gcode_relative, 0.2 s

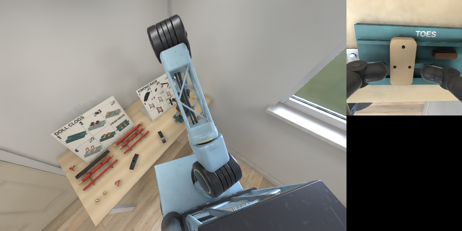R 611 -69 33, 4 -6 -100, 55 -83 7, 45, tips 0 -35 158, 30 124 157, 0 33 160, -30 119 162. Base. Camera 10 183 906, 56 -16 -81, -27 -96 0

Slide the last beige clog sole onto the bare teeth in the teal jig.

G91 G1 X-0.7 Y1.3 Z1.8 A0.0 B0.0 C0.0 S44.1
M100 (ring) 0.0 -1.0 0.8
